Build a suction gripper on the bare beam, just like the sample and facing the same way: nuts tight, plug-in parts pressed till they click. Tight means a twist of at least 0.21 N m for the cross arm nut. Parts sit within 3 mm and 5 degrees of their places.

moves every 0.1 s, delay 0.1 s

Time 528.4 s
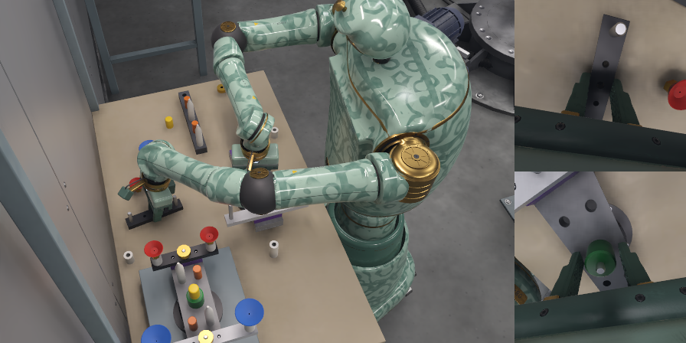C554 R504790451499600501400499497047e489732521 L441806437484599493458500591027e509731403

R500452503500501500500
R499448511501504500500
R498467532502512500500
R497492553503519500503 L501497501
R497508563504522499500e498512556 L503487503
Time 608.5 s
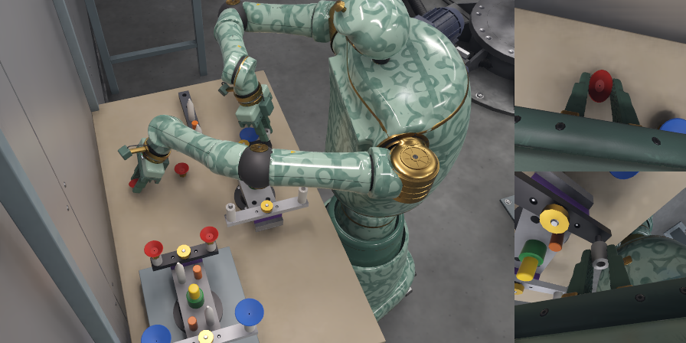C554 R513778479531594488537500593019e492742556 L427803457452587489475499597028e508734421

R501507500 L501499500
hold
hold
R500498500
R500488500
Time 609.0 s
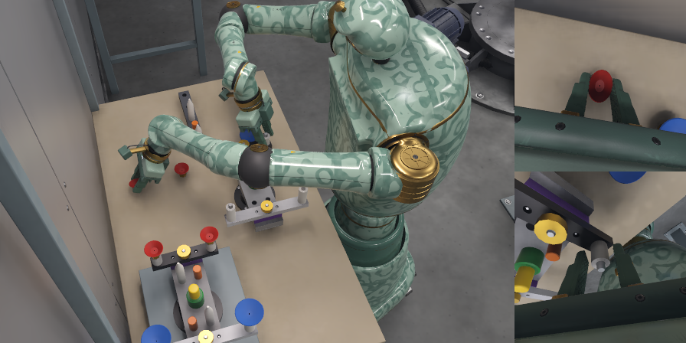C554 R513782479532594488537500593034e493744556 L427802457452587489475499597028e508734421

R500475500
R497462503500500501500
R490456508501500502500
R474467518502500505500
R460483528503500507504
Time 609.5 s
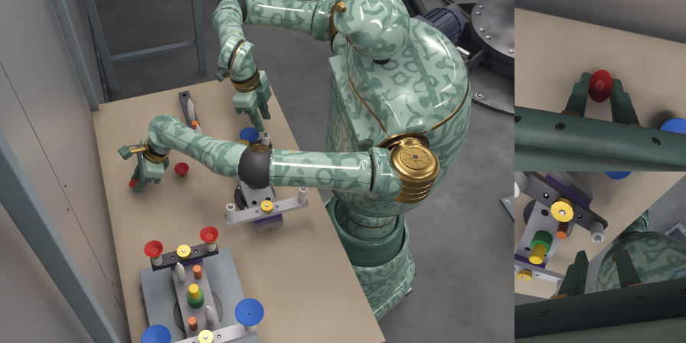C554 R509765481529595488537500593034e492735556 L427802457452587489475499597028e508734421

R453494533504500508500
R451498534504500508500 L501498500
R451500534504500509500 L506489501
R451503534504500509500 L513478503
R453511533504500509500 L526468506
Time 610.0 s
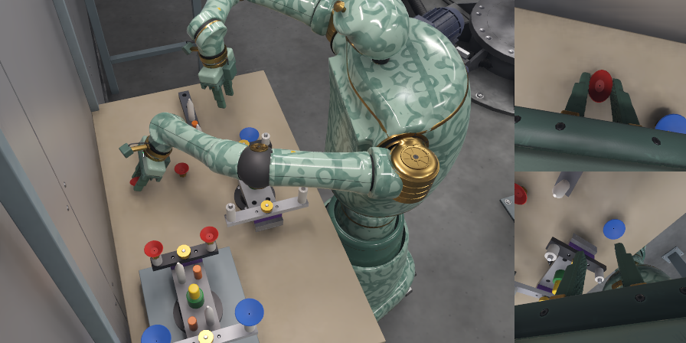C554 R483762499515599494537500593038e497723569 L429799458452587489476499597028e508732420

R456520531504500509500 L537464508
R461527527503500508500 L543462509
R467529524503501507500 L545461510
R475524518503500505500 L545461510
R484516512502500504500 L546463510
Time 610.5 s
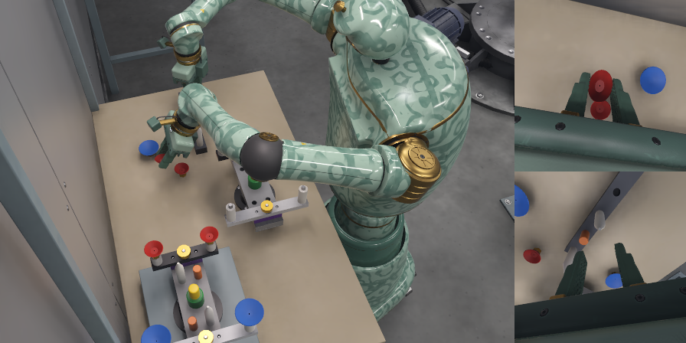C554 R462774514502600499538500593038e500725575 L449779462451586489476499597028e510711410

R492508505 L548467510
L550472511
L550485512500500498500e508483499
L548497511
L537503508
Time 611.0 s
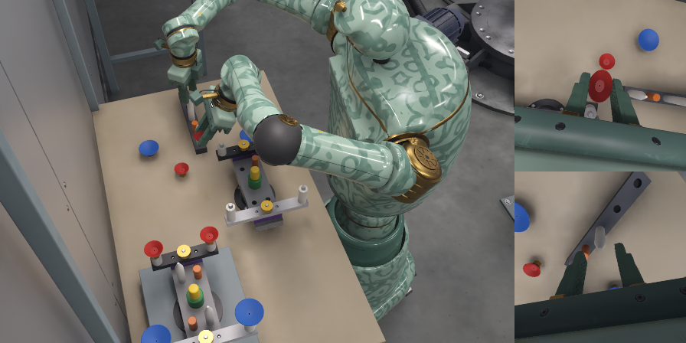C554 R459777516500600500538500593038e500726575 L475766468452587489476499597028e516696407

L526503506
L514502504
L505501501500501500500
hold
L500500500500500500500
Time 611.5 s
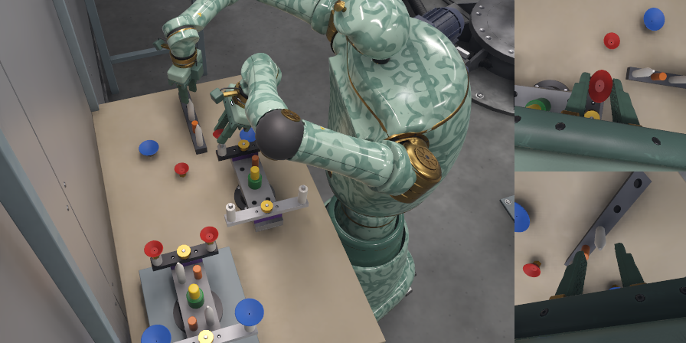C554 R459777516500600500537500593038e500726575 L484767470452587489477499597028e517694409

R501501500
R500508501 L500503500
R500517501 L501507500500500499500
R500522500 L501508500
R500522500 L500507500
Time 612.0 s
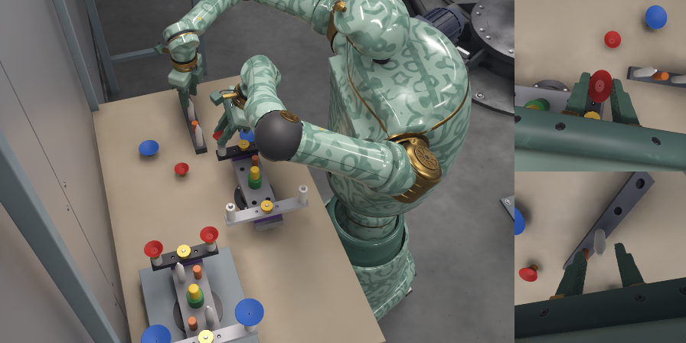C554 R459782516500600500537500593038e500728575 L484770470453588489477500597028e517695409

R501519500 L500506500
R501516500 L501505499
R500510500
R500504500 L500505499
hold
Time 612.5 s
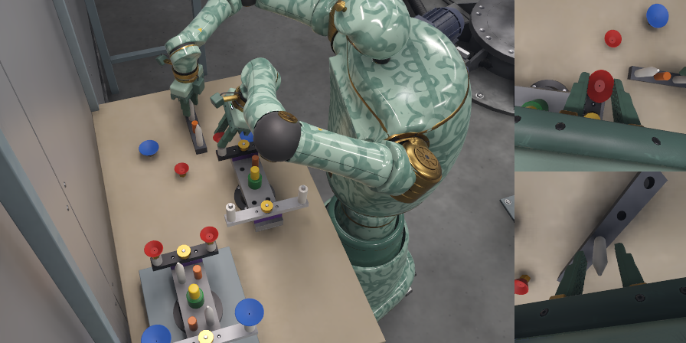C554 R459791516500600500537500593038e500733575 L484771470452587489477499597031e516696409

hold
hold
hold
R500499499500500500462 L500504500500500500490
L500507500500500500490
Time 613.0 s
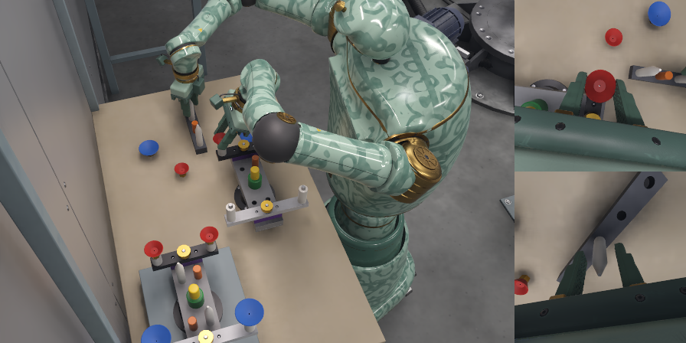C554 R459791516500600500537500593038e500734575 L484772470453588489477500597036e516696409

R500500500 L500510499
L500514499
L500514499
L500513499
L500507499
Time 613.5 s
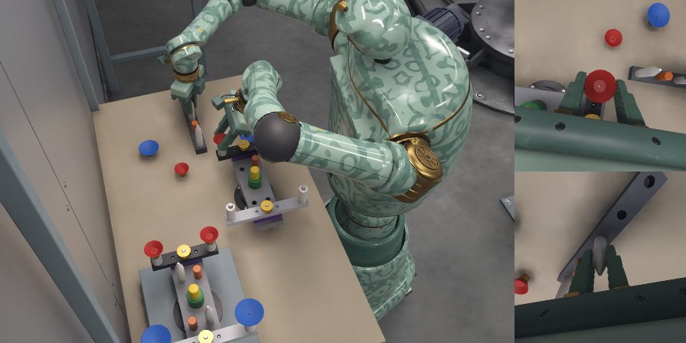C554 R459791516499600500537500593016e500734575 L484773470451587489476499597038e516697410

L500500499
L500499499
hold
hold
L500500500500500500500
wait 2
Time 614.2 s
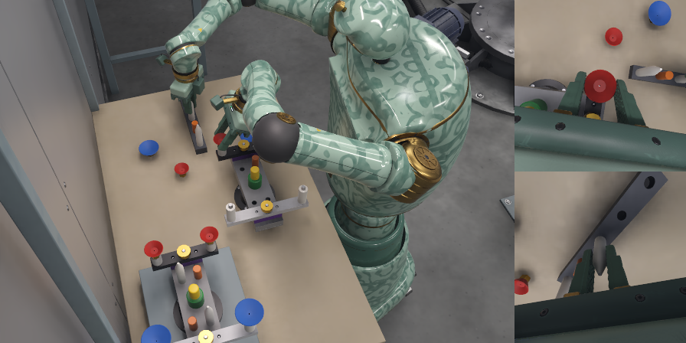C554 R459791516500600500537500593016e500734575 L484773470453588489477499597038e516697410

hold
L500500500500500500512
hold
hold
L501499500
R500495500 L501494500
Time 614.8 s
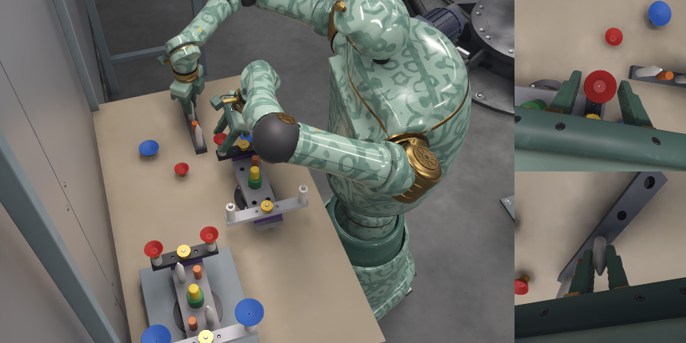C554 R459791516500600500537500593016e500734575 L484773470453588489476499597050e516697410

R500483500 L500481500
R501466500 L501469494500499499500
R501451500 L506463479500497498500
R503443496 L512466464501495496500
R509444486 L516479451502493494500
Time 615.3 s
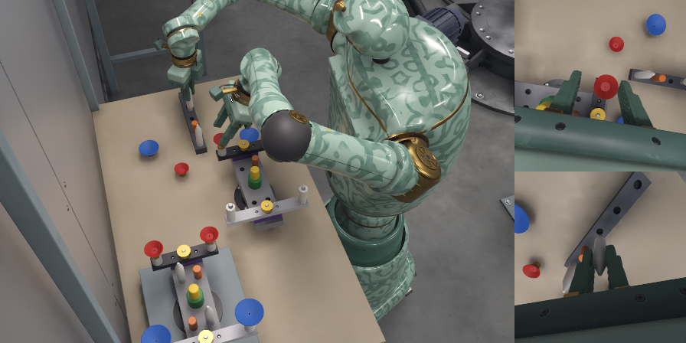C554 R459774516499600500538500593016e500727575 L485759464455588488474499597050e520690405

R518454474 L517490442502492492500
R527469461 L518495439502491492500
R533480453 L519495439502491492500
R535484451 L519495439502491492500
R535486451 L519495440502490492500
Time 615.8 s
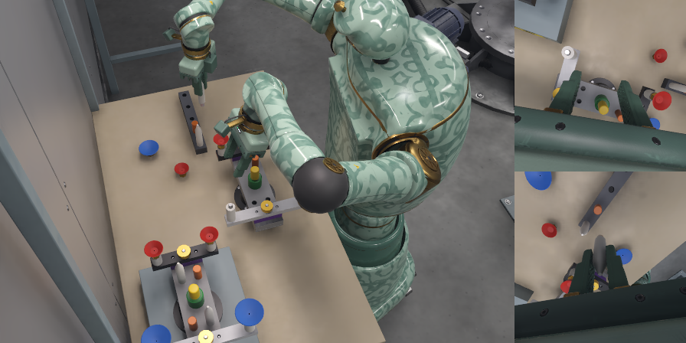C554 R472755498499600501538500593016e497715566 L495754434469594487460499592050e533688376

R535486450 L519495441503490493500
R535486450 L519495440503491493500
R536486450 L519494439503491493500
R533495455 L519494440503491493500
R525519466 L520494441503491493500
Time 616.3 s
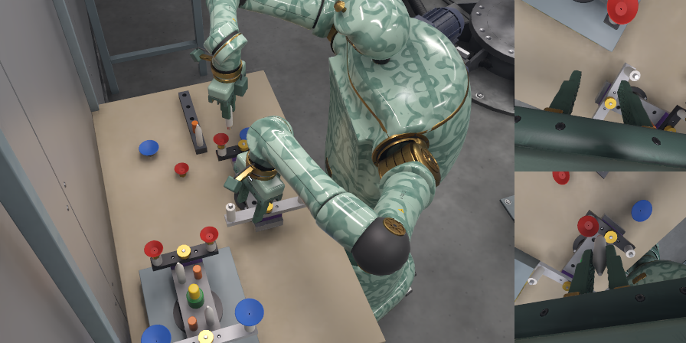C554 R491748471499600501538499593016e491710543 L504751401482598490445499583050e556695352

R516541478 L519493442504491493500e539527477
R507551490 L518491443504491493500e533530481
R502549498499500500500 L518490443503491493500e528527486
R501536501 L517490446503491494500e524523490
R501522501 L515492454503493495500
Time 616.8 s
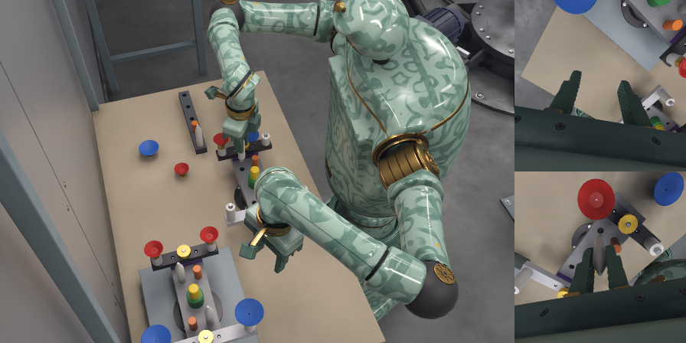C554 R496770463500600501538499593016e489724533 L514746371495600496432499574050e576709340

R500509500 L511494466502495496500
L507496478501496497500
L503498490
hold
hold
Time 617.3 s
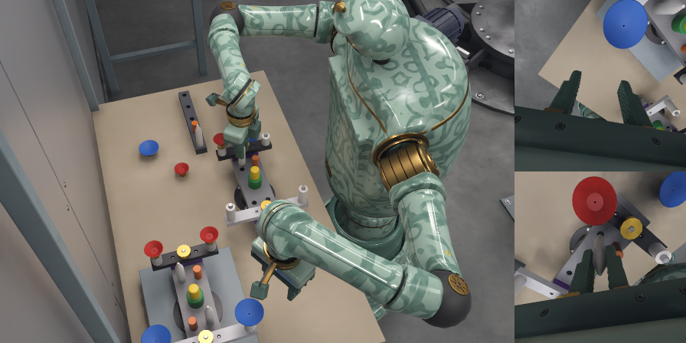C554 R496774463499600501538500593016e488728534 L518744358499600500427499569050e583715338

R500503500 L501500500
R501507501
R501508501
R500507500
R500506500
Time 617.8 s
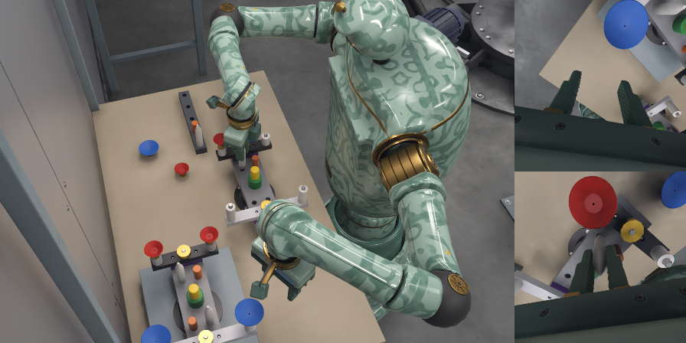C554 R496777463499600501538499593016e488729534 L518744358500600500427500568050e583714338

R501505500
hold
hold
hold
R500507501
R500513501
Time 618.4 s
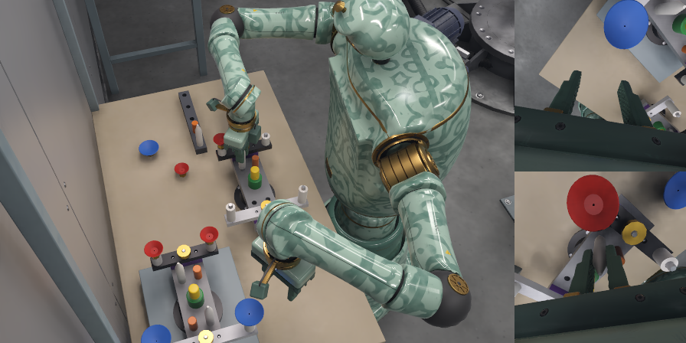C554 R496779463499600501538500593016e488730534 L518744358500600500427500568050e583714338

R501513500
R501512500
R500509500
R500507501
R500503501
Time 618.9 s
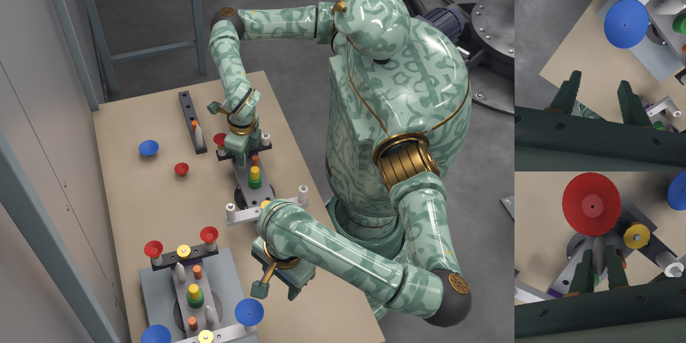C554 R496782463499600501538500593016e488732534 L518744358500600499427500568050e583714338

R501498501
R501497501
hold
hold
hold
R501499500500500500500
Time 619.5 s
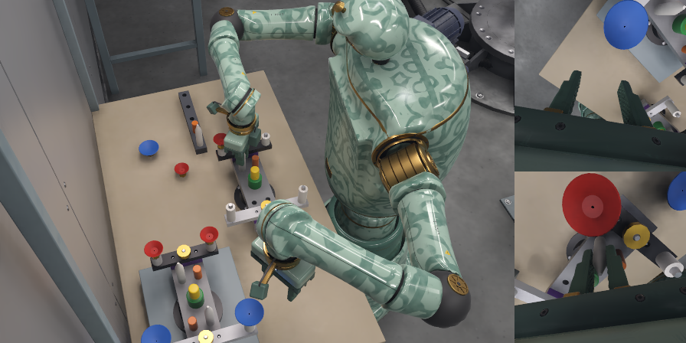C554 R496782463499600501537500593016e488732534 L518744358500600500427500568050e583714338

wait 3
R501499501500500500514
hold
hold
R500500500
R500499500
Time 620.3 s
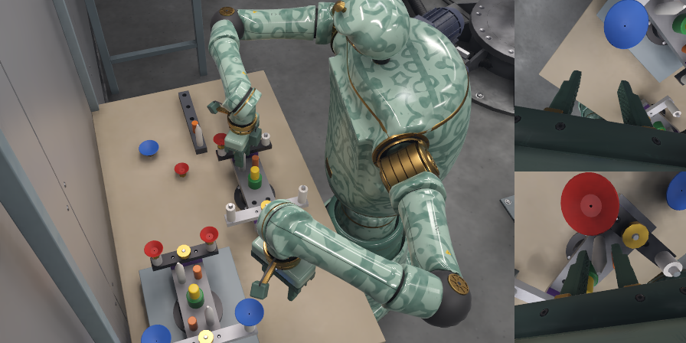C554 R496781463499600501537500593030e488732534 L518744358500600500427500568050e583714338

R500488500
R500473501
R499457502
R497447504
R486459518
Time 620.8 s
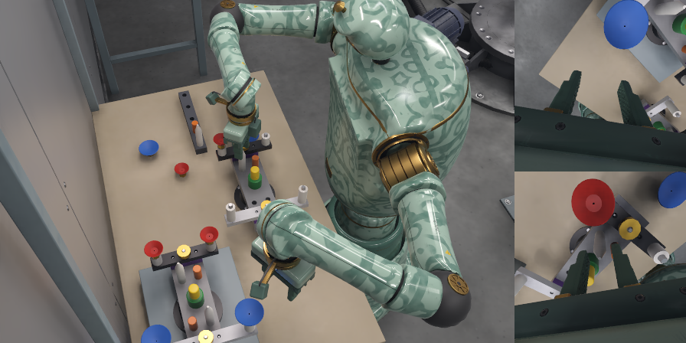C554 R496771463499600500538500593030e488725534 L518744358500600500427500568050e583714338

R472480535501500499507
R463497546
R461506548
R461510548
R461511547
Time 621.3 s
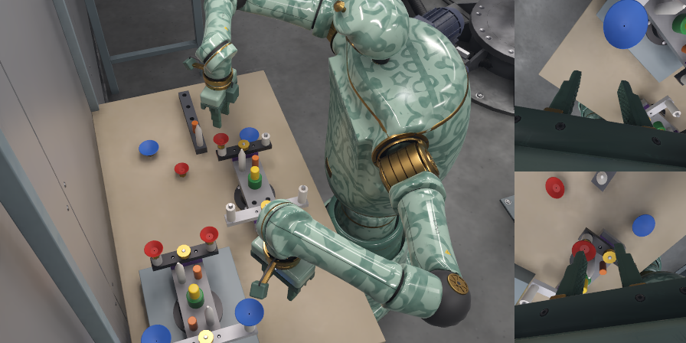C554 R481760481500600500537500593037e491717551 L518744358500600500427500568050e583715338

R463517546
R466525542
R477537528
R490548512
R498544503
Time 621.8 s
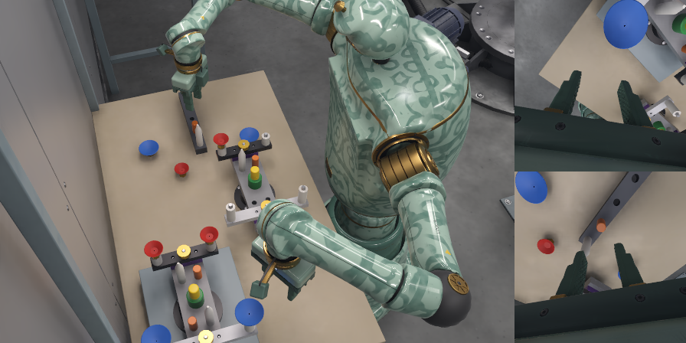C554 R463772503501600500538500593037e496723567 L518744358500600500427500568050e583714338

R501531500500501501500
R501516500
hold
hold
hold
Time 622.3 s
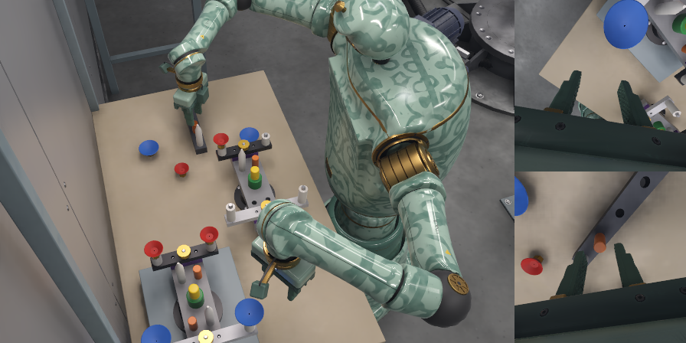C554 R463787504500600500538500592037e496731568 L518744358500600500427500568050e583714338

R500510500
R500521500
R501524501
R501520500
R501512500
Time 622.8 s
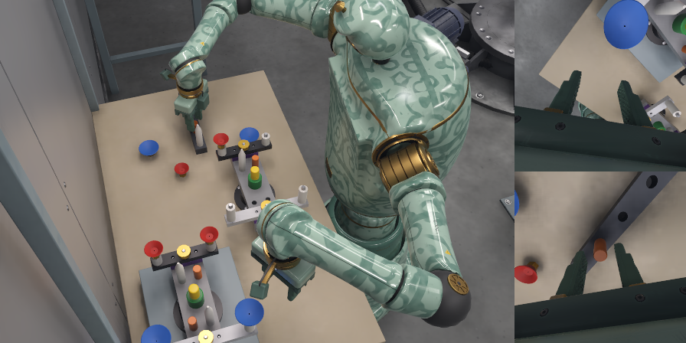C554 R463794504500600501538500592037e496735568 L518744358500600500427500568050e583714338

R500504500
hold
hold
R501500500500500500463
hold
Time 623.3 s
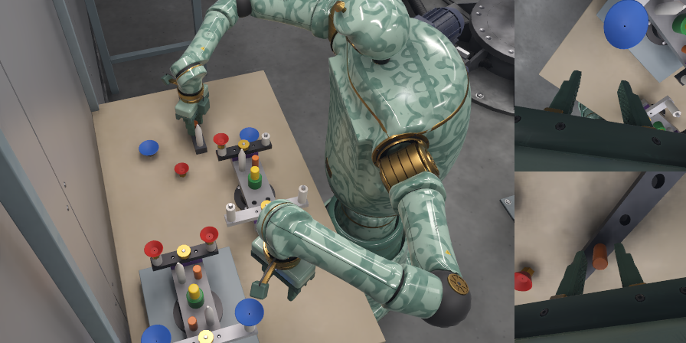C554 R462797504500600501538500592037e496737568 L518744358500600500427500568050e583714338

hold
R500499500
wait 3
R500486500
R500470501
R500454501
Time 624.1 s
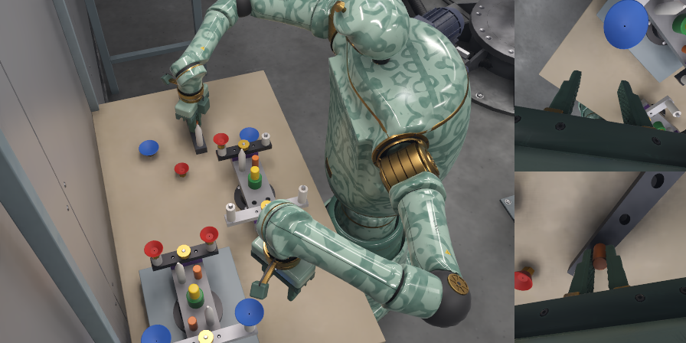C554 R462795504500600500538500592016e496736568 L518744358500600500427500568050e583714338

R501444500
R504439494
R509442486
R518455472
R526469459
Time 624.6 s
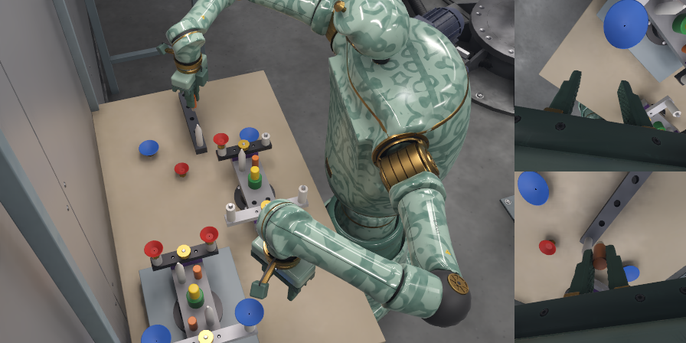C554 R464766501499600500538500592016e496720566 L518744358500600499427500568050e583714338

R531482450
R532490447
R533493447e490502454
R533494447e493502452
R533494447
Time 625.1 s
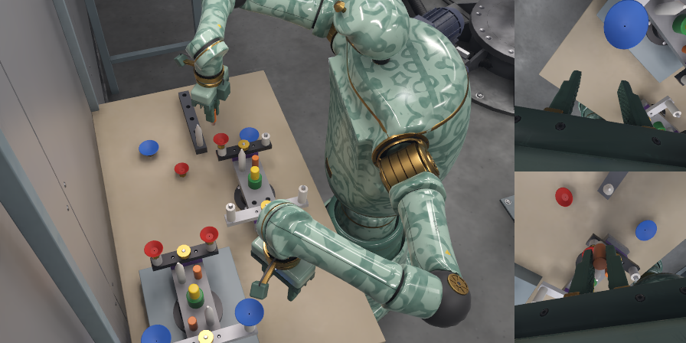C554 R480756475499600501538499592016e491715545 L518744358500600499427500568050e583714338

R534494447
R533495447
R532500448
R528517455
R522536465
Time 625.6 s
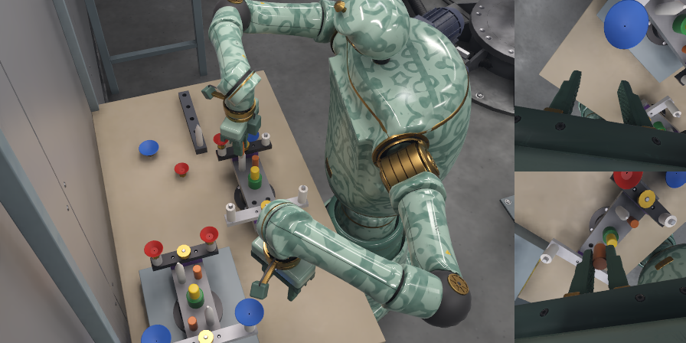C554 R497754447499600502539499592016e492713516 L518744358500600499427500568050e583714338

R512549480
R505552492
R501542499
R500527500
R501514500
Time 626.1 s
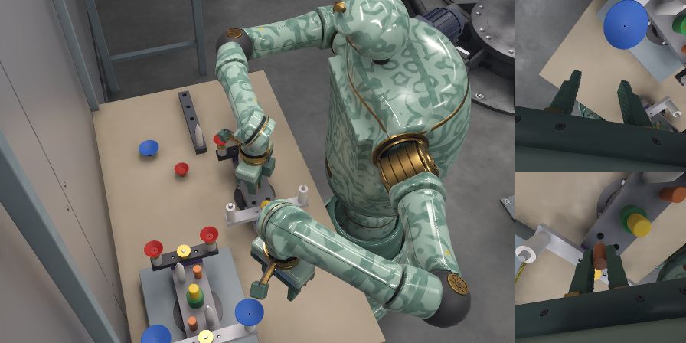C554 R503777436499600501538499592016e493728507 L518744358500600499427500568050e583714338

hold
R500500501
hold
hold
hold
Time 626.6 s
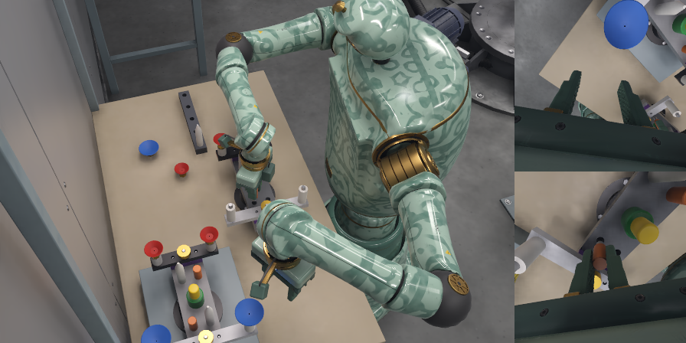C554 R503781437499600501538500592016e493730507 L518744358500600500427500568050e583714338

R500503501
R500507501
R500508501499500499500
R500507500e500510500
R501506500
R501505500
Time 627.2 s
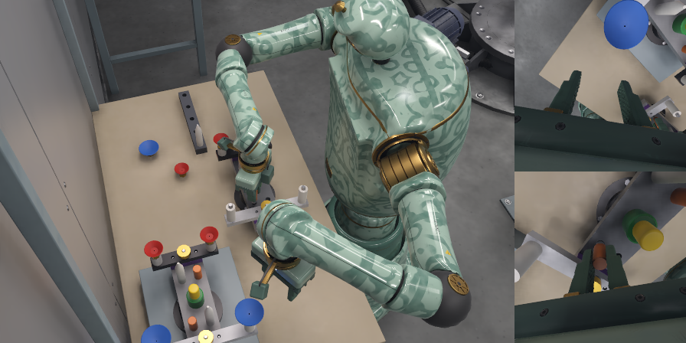C554 R503784437500600500538500592016e493733508 L518744358500600500427500568050e583714338

R500503501
hold
hold
R500506500
R500512500
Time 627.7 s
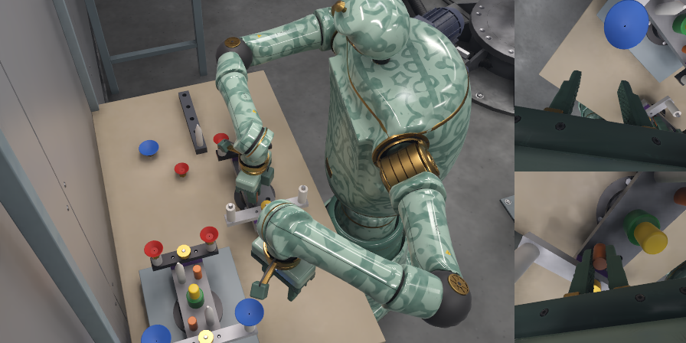C554 R503786437500600500538500592016e493735508 L518744358500600500427500568050e583714338

R500511501
R500508501
R500508501
R500507501
R500503501
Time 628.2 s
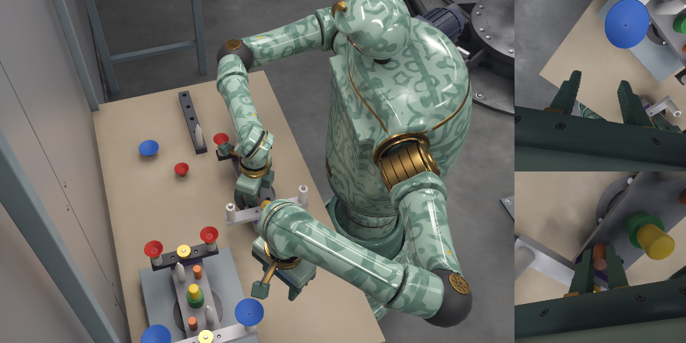C554 R504789437499600500538500592016e493736508 L518744358500600499427500568050e583714338

R500498501
R500497501
hold
hold
hold
R500499501
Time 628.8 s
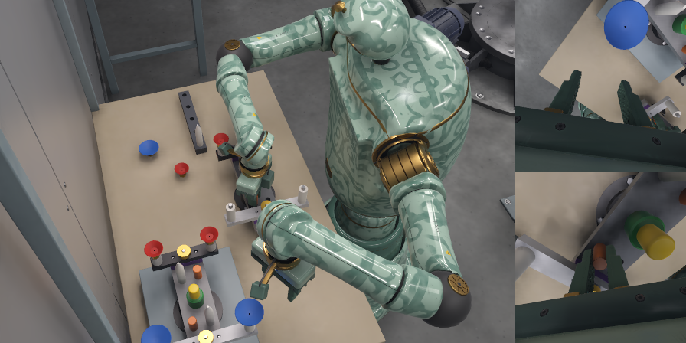C554 R504789437500600500538500592016e493736508 L518744358500600500427500568050e583714338

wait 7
R500499501500500500514
hold
hold
R501500500
hold
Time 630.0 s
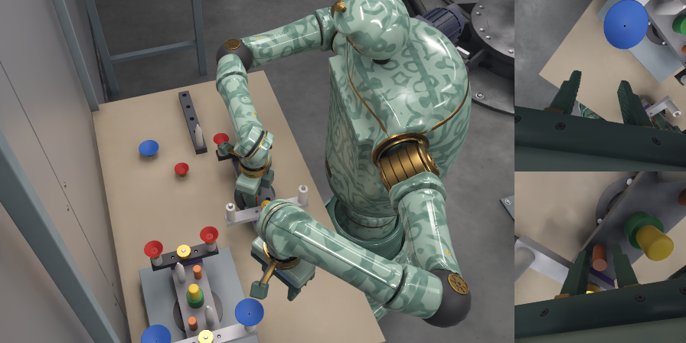C554 R503789437500600500538500592030e493736508 L518744358500600500427500568050e583714338

R500490500
R499475501
R497459504
R494449509501500500508
R487450521
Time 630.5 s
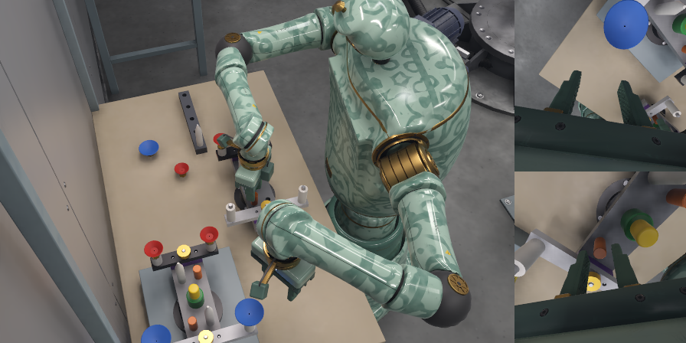C554 R503779437500600500538500592030e493730508 L518744358500600500427500568050e583714338

R477460535500500500500
R469474546
R466484551
R465491552501500500500
R465496552
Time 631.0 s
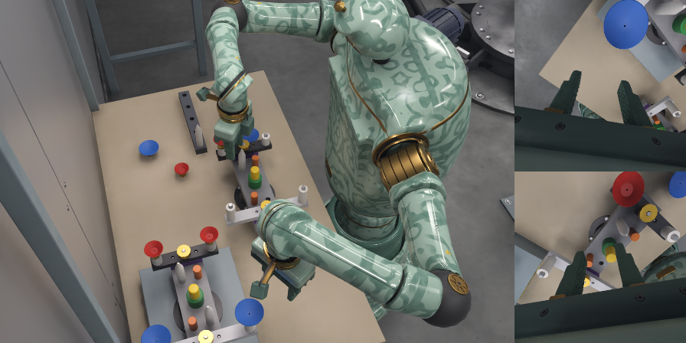C554 R490760456500600499538501592038e490717527 L518744358500600500427500568050e583714338

R466507551
R468520549e503514543
R471531544
R475536538
R481533529501501501500
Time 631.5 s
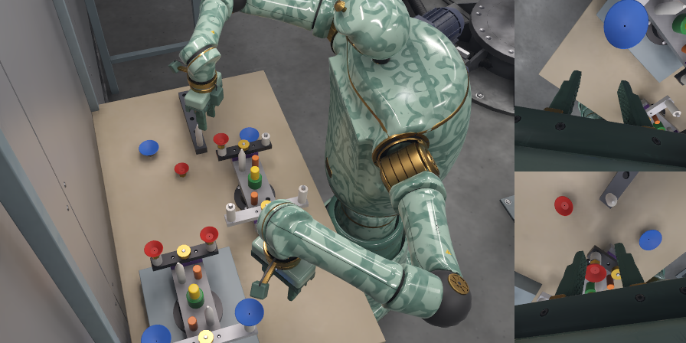C554 R473766482500600500538500592038e491720551 L518744358500600500427500568050e583714338

R487524520
R493514511
hold
R500501501
hold
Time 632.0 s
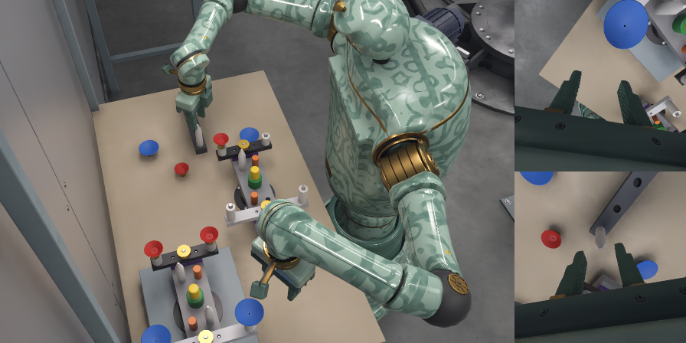C554 R466777492500600500539500592038e492726559 L518744358500600500427500568050e583714338

hold
R501505500
R500513501
R500520501
R500523501
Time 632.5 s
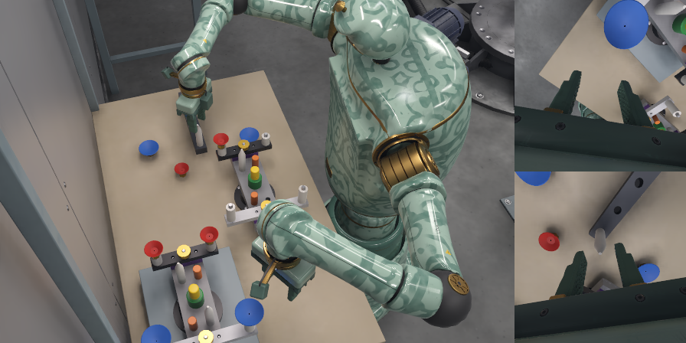C554 R466781492500600501539500592038e492728559 L518744358500600500427500568050e583714338

R501521500
R501518500
R501512500
R500505500
R500501500
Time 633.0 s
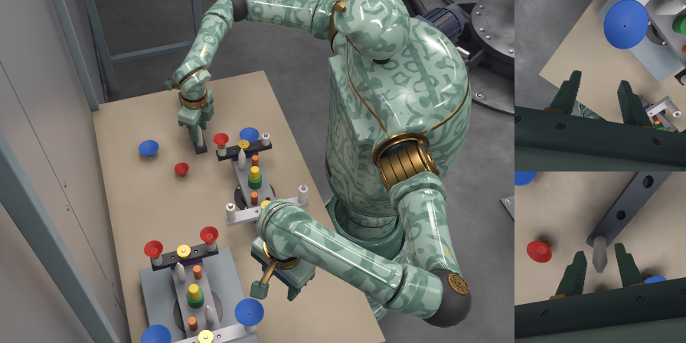C554 R466790492499600501539500592038e492734559 L518744358500600500427500568050e583714338

hold
R501500500499500500462
hold
R500500501500500500500
hold
R500499500
